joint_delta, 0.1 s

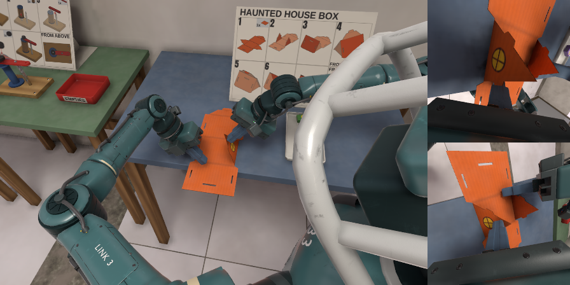R joints 93 33 -97 104 -98 51 -73, 502 -8 66, 31 48 -82, 45 69 57, 0. L joints 81 30 -86 71 116 -82 5, 500 86 16, -30 -47 -83, -45 -70 56, 0. Torso joints 256. Base. Camera 30 216 627, 63 -22 -74, -37 -93 -3

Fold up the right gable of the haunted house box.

R482465494462485487500500 L496498497498498503499501 B500500500
